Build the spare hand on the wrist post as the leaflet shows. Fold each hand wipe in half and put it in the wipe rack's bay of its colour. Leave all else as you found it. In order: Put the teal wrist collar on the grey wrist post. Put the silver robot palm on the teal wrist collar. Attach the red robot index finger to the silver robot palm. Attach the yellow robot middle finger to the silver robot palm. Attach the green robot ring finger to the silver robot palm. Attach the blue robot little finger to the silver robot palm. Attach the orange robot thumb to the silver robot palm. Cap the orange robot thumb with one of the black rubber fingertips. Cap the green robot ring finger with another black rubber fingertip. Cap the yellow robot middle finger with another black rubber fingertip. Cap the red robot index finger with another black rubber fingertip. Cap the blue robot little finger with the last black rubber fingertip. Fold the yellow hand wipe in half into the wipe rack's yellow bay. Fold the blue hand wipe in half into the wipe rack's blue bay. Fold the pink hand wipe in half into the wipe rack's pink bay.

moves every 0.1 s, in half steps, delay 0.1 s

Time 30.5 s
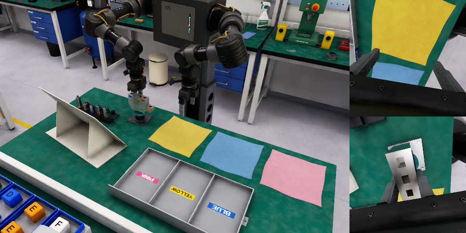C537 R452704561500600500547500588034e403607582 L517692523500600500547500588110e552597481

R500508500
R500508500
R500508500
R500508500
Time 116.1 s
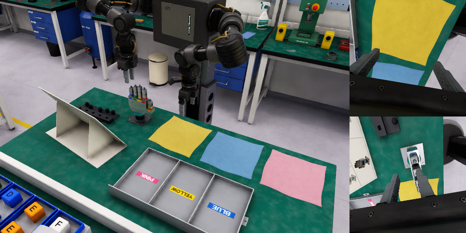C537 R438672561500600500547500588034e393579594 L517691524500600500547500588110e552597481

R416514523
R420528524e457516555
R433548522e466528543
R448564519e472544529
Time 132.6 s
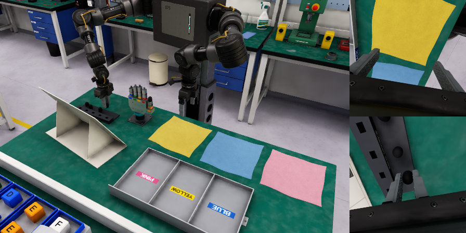C537 R403717574500600500547500588021e378610615 L517691524500600500547500588110e552597481

R500412500e491436506
R500412500e492438511
R500408500e494434513
R502410502
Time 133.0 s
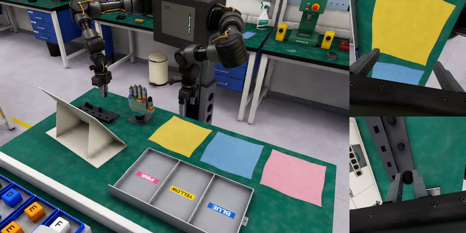C537 R403698574500600500547500588021e376596618 L517691523500600500547500588110e552597481

R500410500
R500410500
R506412499
R515414495e509438504
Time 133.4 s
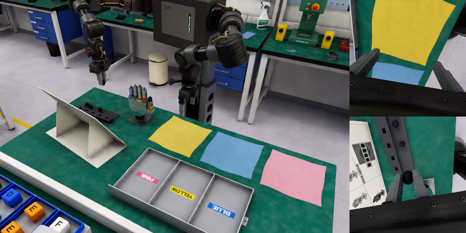C537 R403680574500600500547500588021e376584621 L517692524500600500547500588110e552597481

R537432488e517448483
R560452481e525462462
R578476476e530480445
R582492472
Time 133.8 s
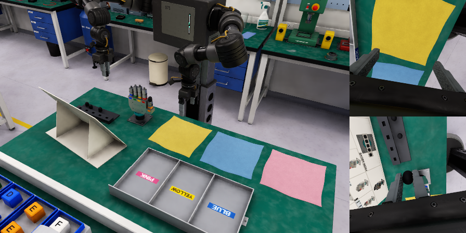C537 R414669571499600500547500588021e380576615 L517692524500600500547500588110e552597481

R587498471
R587498471
R586498473
R586500475
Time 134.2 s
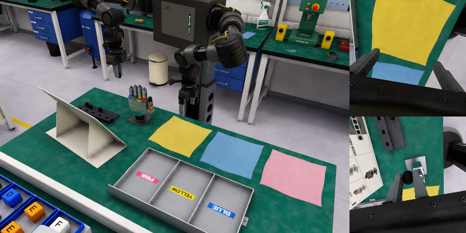C537 R432668565499600501547500588021e390575600 L517691524500600500547500588110e552597481

R586498475e557494435
R586498473
R586498473
R584504475
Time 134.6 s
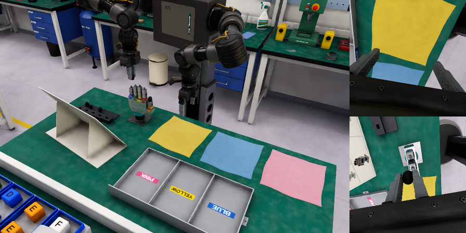C537 R450668560499600501547500588021e402575586 L517692524500600500547500588110e552597481

R567520480
R546538484
R524542492
R509534498
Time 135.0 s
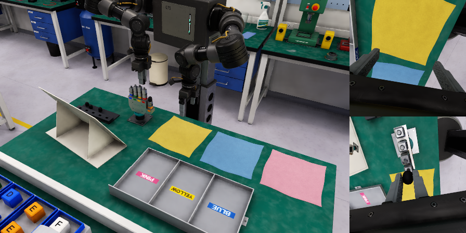C537 R461674556500600501547499588021e411581578 L517692523500600500547500588110e552597481

R500520500
hold
hold
hold
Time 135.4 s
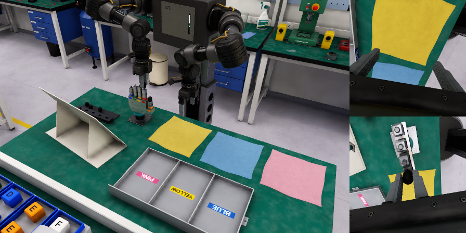C537 R461677556500600500547500588021e411583578 L517691524500600500547500588110e552597481

R500500500
hold
R500504500
R500506502
R500506502
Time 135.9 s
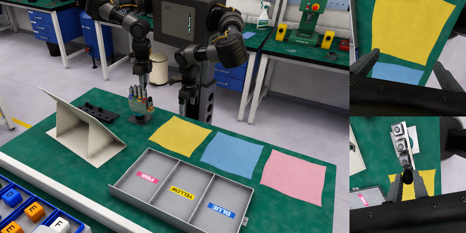C537 R461677556500600501547500588021e411583577 L517692524500600500547500588110e552597481

R500506500
R500508500
R500510502
R500510502
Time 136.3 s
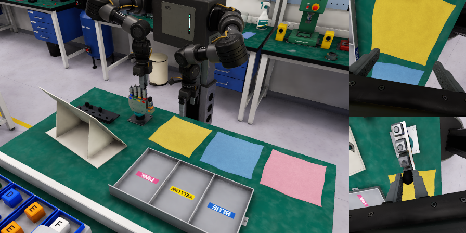C537 R461679556500600500547500588021e411584577 L517691524500600500547500588110e552597481

R498510502
R498512502
R498514502
R498516502
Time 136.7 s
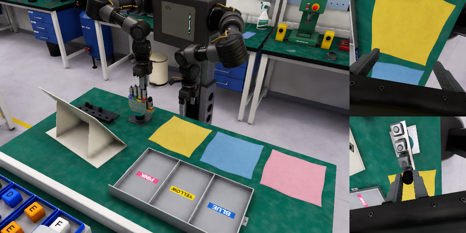C537 R462679556500600500547500588021e411585577 L517691524500600500547500588110e552597481

R498514502
R498512502
hold
hold
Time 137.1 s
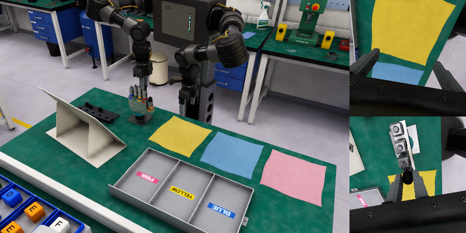C537 R462680556500600500547500588021e411586577 L517691524500600500547500588110e552597481

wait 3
R497508504
R497502504502500500515e504494499
R498502502502500500513
hold
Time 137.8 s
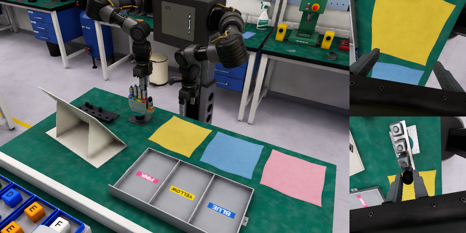C537 R461680556500600501547500588034e411585577 L517692524500600500547500588110e552597481

hold
hold
hold
hold
